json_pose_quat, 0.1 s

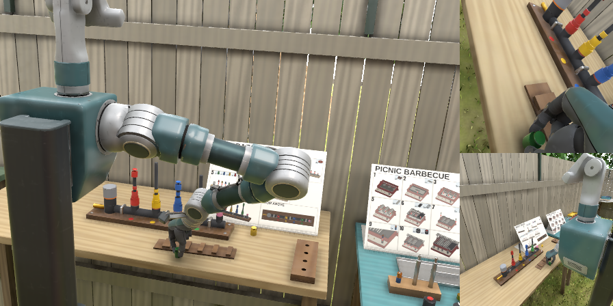R 317 -167 27, 0 1 -100, 71 71 0, 5, tips 12 33 124, 17 62 125, 7 43 64, -9 41 57, -21 40 52. Base. Camera -869 -568 745, 93 20 -30, 22 -97 5
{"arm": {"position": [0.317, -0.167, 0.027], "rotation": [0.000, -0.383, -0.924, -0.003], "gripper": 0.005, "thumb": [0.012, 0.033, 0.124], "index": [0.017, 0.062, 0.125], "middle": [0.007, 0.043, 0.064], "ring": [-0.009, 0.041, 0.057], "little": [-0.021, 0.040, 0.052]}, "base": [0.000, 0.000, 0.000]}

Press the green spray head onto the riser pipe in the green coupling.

{"arm": {"position": [0.318, -0.167, 0.047], "gripper": 0.000, "thumb": [0.020, 0.048, 0.119], "index": [0.018, 0.048, 0.120], "middle": [0.007, 0.044, 0.063], "ring": [-0.010, 0.042, 0.056], "little": [-0.021, 0.041, 0.051]}}
